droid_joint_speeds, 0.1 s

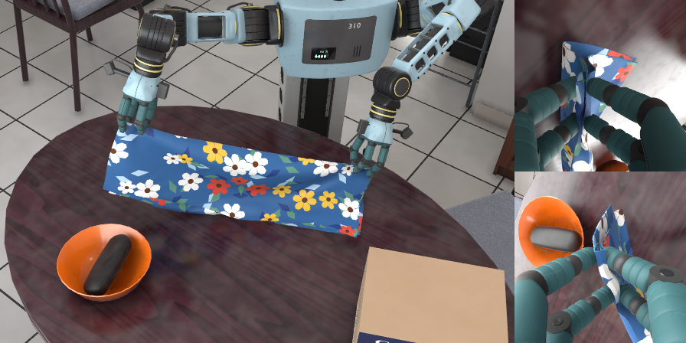R joints 126 61 -97 62 -105 106 16, 515 -554 1016, 22 -31 -92, -88 33 -33, 0, tips 19 -9 130, 19 7 131, -19 22 129, -19 7 127. L joints 135 12 -131 97 -64 37 75, 537 -24 848, 41 -29 -86, 91 14 39, 0, tips 18 -4 128, 19 -20 129, -19 -22 129, -19 -7 126. Torso joints 487. Camera 1665 -465 1981, -71 11 -69, 14 99 2

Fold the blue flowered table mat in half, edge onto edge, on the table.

[-0.03, 0.34, 0.00, 0.48, 0.04, 0.10, 0.20, 1.00, 0.000, 0.000, 0.000, 0.000, 0.000, 0.000, 0.000, 0.000, 0.000, 0.000, 0.000, 0.000, 0.08, -0.05, -0.12, 0.27, -0.16, -0.21, 0.26, 1.00, 0.000, 0.000, 0.000, 0.000, 0.000, 0.000, 0.000, 0.000, 0.000, 0.000, 0.000, 0.000, 0.000]
